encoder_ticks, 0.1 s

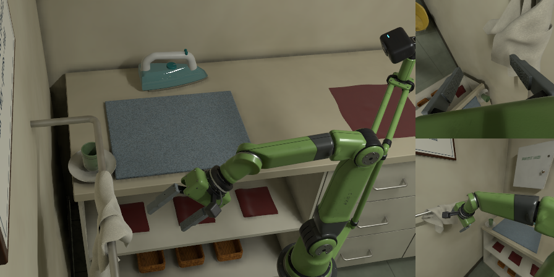R joints -45 -11 106 -12 46 -102, 285 284 399, 51 50 -70, 50 49 71, 102. Camera -146 944 1417, 34 -63 -69, -84 -53 7
1536,1922,3251,1909,2575,890,102

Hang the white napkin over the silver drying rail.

1534,1864,3282,1896,2614,881,104
